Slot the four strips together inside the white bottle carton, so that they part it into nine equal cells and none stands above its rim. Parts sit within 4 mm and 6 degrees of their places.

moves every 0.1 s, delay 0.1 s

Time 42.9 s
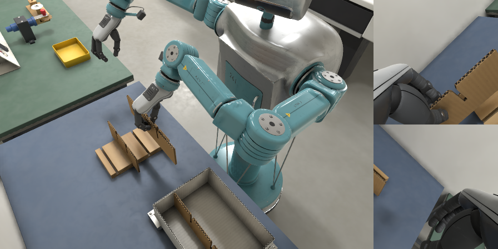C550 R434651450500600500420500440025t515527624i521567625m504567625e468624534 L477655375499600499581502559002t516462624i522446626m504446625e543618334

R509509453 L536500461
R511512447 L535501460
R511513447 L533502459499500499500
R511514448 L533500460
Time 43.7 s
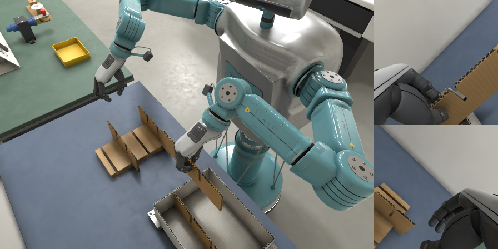C550 R442661411501600500420501440025t515527624i521567625m504567625e456621501 L503655344499600495581503559002t516462624i522446626m504446625e577623316

R514512449 L535501460
R512518456500500501500 L531504463499500499500
R508523466 L526509469
R503522478 L519511479
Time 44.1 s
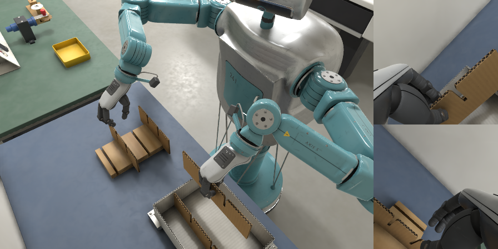C550 R448668389500600501420501440025t515527624i521567625m504567625e457623477 L518657327500600494581504559002t516462624i522446626m504446625e603628314

R502517487 L513509487
R501509494 L507505494
L502502498
hold
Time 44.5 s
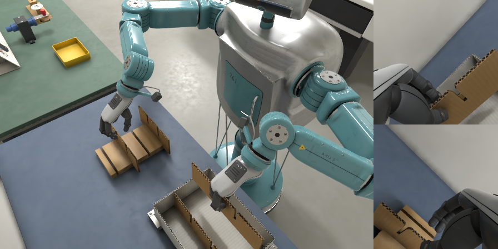C550 R448673386500600500420500440025t515527624i521567625m504567625e457626474 L522660323500600494581504559002t516462624i522446626m504446625e609630315

R500500501
hold
R500504500i500499500m500499500 L501501501499500501500
R500511500 L502503502498500502500
R500519500t500502500m500501500 L502506503498500502500
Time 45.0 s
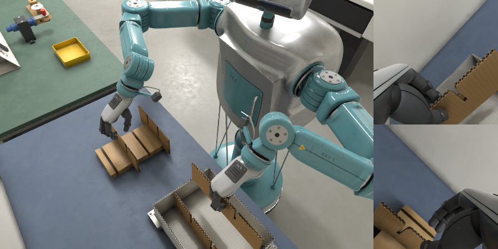C550 R448674386500600500420500440025t515527624i521567625m504567625e457627474 L522660323499600493581505559002t516462624i522446626m504446625e610630315

R500525499t501506499i500497499m500499500 L501507502
R499525498t500502500i500498500 L501508501t502491498i499507497m500504498
R499520498t500502500m500499500 L500509501
R500513499t500505499i500497500m500499500 L499508501
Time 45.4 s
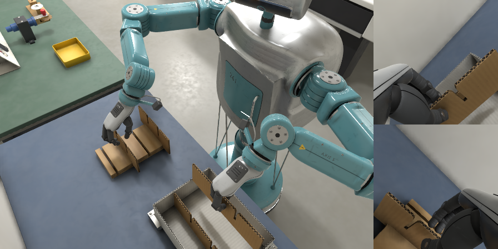C550 R448684386500600500420500440020t515530624i521565625m504566625e457632473 L522663324498600491581507559002t516463624i521446625m504446625e611631316

R500506499t500503500i500496500m500496500 L498506502
Rt500503500i500495500 L498507503
Ri500496500m500496500 L499510501501500501500
Rt500503500i500495500m500496500 L500512499
